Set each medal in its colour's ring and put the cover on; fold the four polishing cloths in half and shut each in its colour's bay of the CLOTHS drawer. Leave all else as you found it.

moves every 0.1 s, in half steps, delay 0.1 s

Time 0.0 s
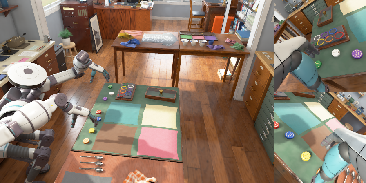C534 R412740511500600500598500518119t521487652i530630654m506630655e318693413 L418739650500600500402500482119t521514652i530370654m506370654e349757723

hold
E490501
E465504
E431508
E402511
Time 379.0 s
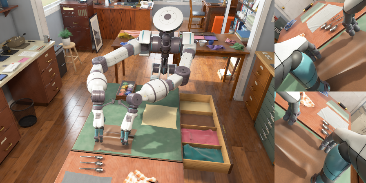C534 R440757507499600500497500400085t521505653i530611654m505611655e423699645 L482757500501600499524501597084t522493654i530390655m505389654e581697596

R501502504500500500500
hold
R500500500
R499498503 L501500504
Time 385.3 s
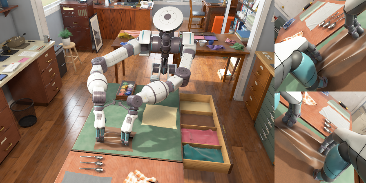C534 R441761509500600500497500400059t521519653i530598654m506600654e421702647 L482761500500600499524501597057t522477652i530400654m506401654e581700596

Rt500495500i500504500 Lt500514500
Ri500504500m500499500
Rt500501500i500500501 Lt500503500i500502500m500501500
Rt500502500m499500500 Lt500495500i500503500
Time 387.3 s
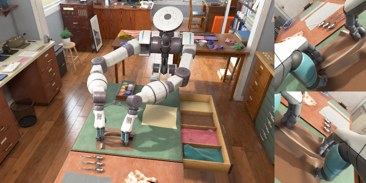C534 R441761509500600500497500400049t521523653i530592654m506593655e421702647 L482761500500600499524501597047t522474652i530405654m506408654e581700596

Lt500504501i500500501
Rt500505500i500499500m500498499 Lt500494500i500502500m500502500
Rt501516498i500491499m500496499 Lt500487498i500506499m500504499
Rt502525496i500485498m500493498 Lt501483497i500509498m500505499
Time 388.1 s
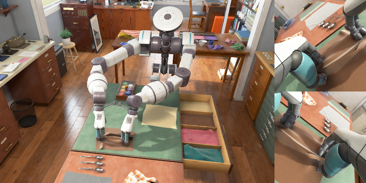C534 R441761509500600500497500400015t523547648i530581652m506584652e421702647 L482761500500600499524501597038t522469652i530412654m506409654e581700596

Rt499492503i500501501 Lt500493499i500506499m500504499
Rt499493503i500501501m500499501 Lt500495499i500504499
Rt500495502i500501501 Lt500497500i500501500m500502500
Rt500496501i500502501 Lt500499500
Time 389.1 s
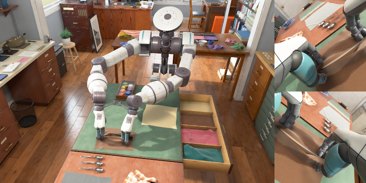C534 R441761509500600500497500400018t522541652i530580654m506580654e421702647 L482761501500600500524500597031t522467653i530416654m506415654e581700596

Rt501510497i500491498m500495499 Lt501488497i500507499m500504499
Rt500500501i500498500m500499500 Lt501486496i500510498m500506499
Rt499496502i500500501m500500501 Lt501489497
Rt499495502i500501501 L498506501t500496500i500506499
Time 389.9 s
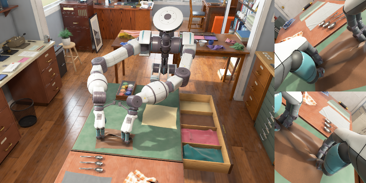C534 R441761509499600500497500400006t522547651i530573653m506574654e421702647 L482761500500600499524501597004t522449650i530427653m506423653e581700596

R500506500t500490502m500504501 Lt500505502i500498501
Rt500491501i500506501m500503500 Lt500505501
Rt499492501i500506501m500502500 Lt500505502i500497501
Rt500500501i500501501m500499500 Lm500500501
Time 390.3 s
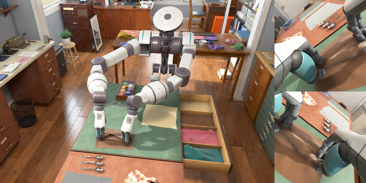C534 R441761509499600500497500400015t522541652i530575654m506578654e421702648 L482761500500600499524501597006t522452651i530427653m506424654e581700596

Rt500508499i500496499m500496499 Lt499506502
Rt502518495i500490497m500493498 L499508503t499507502i500498501
Rt502524492i500486495m500492497
Rt499495502i500504502m500502501 L498508501t499507501i500499501
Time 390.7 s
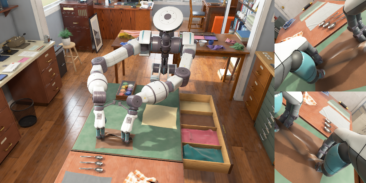C534 R441761509499600500497500400008t522545652i530572653m506575653e421702648 L482761500500600499524501597009t522454652i530425654m506424654e581700596

Rt499487504i500507503 Lt499508502
Rt499493502i500505502m500502501 Lt500504501
R499506498t500505498i500498499m500496499 Lt500497499i500502499m500502499
Rt501513496i500493497m500494498 Lt501491498i500506498m500503499
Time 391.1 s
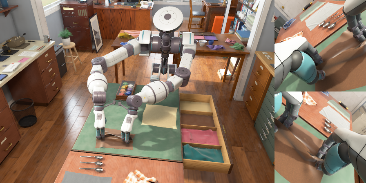C534 R441761509499600500497500400009t522545652i530573654m506576654e421702647 L482761500500600499524501597012t521457653i530425655m506424654e581700596

Rt501510497i500494498 L499508498t501487496i500508497m500504498
Rt501504499i500497499m500499500 Lt502487496i500507498m500503499
Rt500501500i500498500 L499506498t501492498i500503499
Rt500500501i500499500 Lt501495499
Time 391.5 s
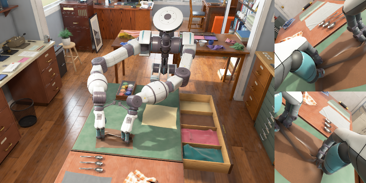C534 R441761509499600500497500400000t522551650i530571653m506572653e421702647 L482761500500600499524501597001t522450651i530430653m506427653e581700596

Rt501506498i499495499m500497499 Lt502488496i500507498m500504499
R498502501t501512496i499491498m500495499 L498504501t502483493i499511496m500506498
Rt501510497i500492498 Lt502485494i499510496
Rt501508497i500494498m500497499 Lt502487495i500509497
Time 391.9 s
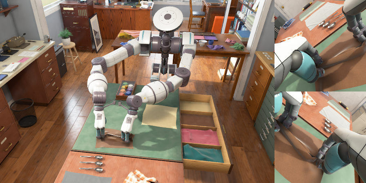C534 R441761509500600500497500400000t522551651i529570653m506571653e421702647 L482761501500600499524501597000t522450651i530430653m506428653e581700596

Rt501510497i500493498m500496499 Lt502484494i500510496
Rt501511496i500492497 Lt504475489i500516494m501509497
Rt501512496
Rm501496498 L499504498
Rt502515495i499490497m501495498 Lt504472487i499519492m500510496
Rt503526489i499482493m501491496 Lt504469485i499520491m500510495
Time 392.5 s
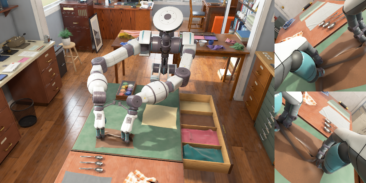C534 R441761509499600500497500400000t522551652i530570654m506570654e421702648 L482761500500600499524501597000t522450651i530430653m506429653e581700596

Rt504531485i499479490m501489495 Lm501511495
R500504500t504532485i499478490m501488495 Li500521491
hold
Rt503532484
Ri496478490m500488494 Lt503468485
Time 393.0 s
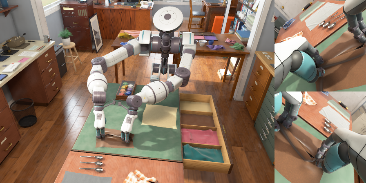C534 R441761509499600500497500400000t524551652i533569654m507569654e421702648 L482761500500600499524501597000t523450651i532431653m507429653e581700596

L498504501t503468485
Ri498477490
R499498498 L497500499
R497492499 L497496499
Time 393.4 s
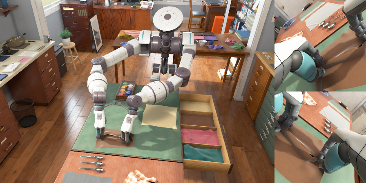C534 R441761509499600500497500400000t519551651i525570654m506568654e421702648 L482761500500600499524501597000t523450651i532430654m507429653e581700596

R497488499 L498492501
R500486500t507533484e498486501 L501486502
R503484501 L503482501
R503482501 L502482499
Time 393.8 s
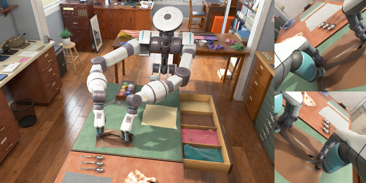C534 R441758509499600500497500400000t519551652i525570654m506568654e421700648 L482759500500600499524501597000t523449651i532430654m507429654e581699596

R500484500 L500484500
R499484498 L498484501
R501490497
R502496499 L500496500
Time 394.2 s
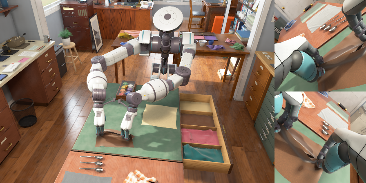C534 R441755509499600500497500400000t519551652i525570654m506568654e421699647 L482755501500600499524501597000t523449651i532430654m507429654e582697595

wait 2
L500500500
hold
R500498500 L500498500
R500492500 L500492500
R500482500 L500484500
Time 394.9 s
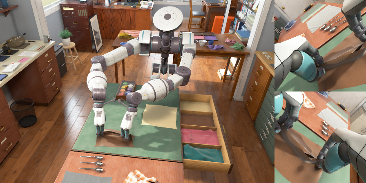C534 R441755509499600500497500400000t519551652i525570654m506568654e421698647 L482755501500600499524501597000t523449651i532430654m507429654e582697595

R500472500 L501472502e502480495
R500468500 L499468503e503476497
R500472500 L498468501
R500478500 L498476501
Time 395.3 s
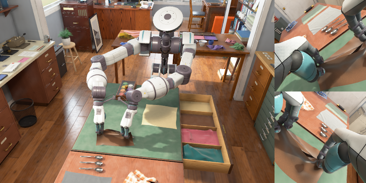C534 R441750509499600500497500400000t519551652i525570654m506568654e421697647 L482750501500600499524501597000t523449651i532430654m507429654e582694595

R500486500 L497484499
R500490500 L499490498
hold
L500498500
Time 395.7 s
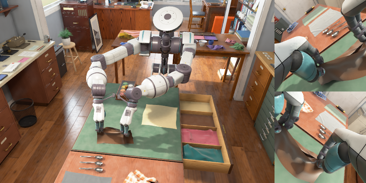C534 R441746509499600500497500400000t519551652i525570654m506568654e421695647 L481746501500600499524501597000t523449651i532430654m507429654e582692595

hold
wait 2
R500494500 L501494502
R500488500 L499486503
R502478499 L499478503
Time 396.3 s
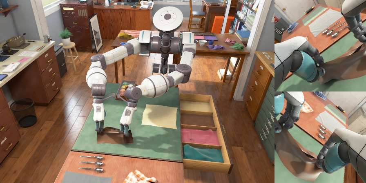C534 R441746509499600500497500400000t519551652i525570654m506568654e421695647 L481746501500600499524501597000t523449651i532430654m507429654e582692595

R502474499 L497472503
R504466499498500501500 L499466503498500501500
R503460497e499478498 L501460502
R501452497 L503458503
